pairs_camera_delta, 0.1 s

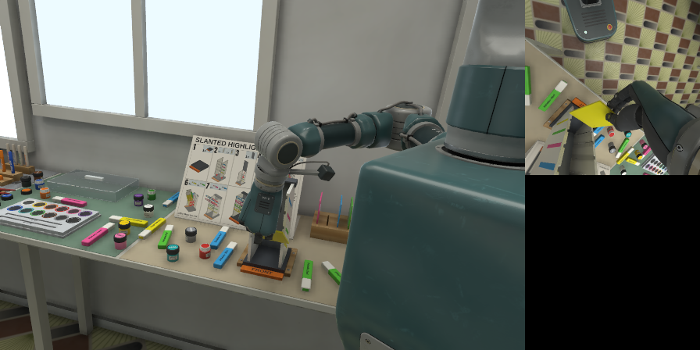R 6 122 765, -7 43 90, -24 87 -43, 0, tips 15 41 124, 24 53 126, 6 53 125, -10 42 56, -22 42 51. Base. Camera 542, 8 -95 -32

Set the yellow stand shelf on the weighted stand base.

position x=-12 y=+5 z=+17 rotation rx=+2.2 ry=-3.6 rz=-2.1 thumb thumb_x=+7 thumb_y=+45 thumb_z=-31 index index_x=-7 index_y=-26 index_z=-15 middle middle_x=-1 middle_y=-22 middle_z=-14 ring ring_x=+0 ring_y=+0 ring_z=+0 little little_x=+0 little_y=+0 little_z=+0 | base forward=+0 left=+0 turn_left=+0.0
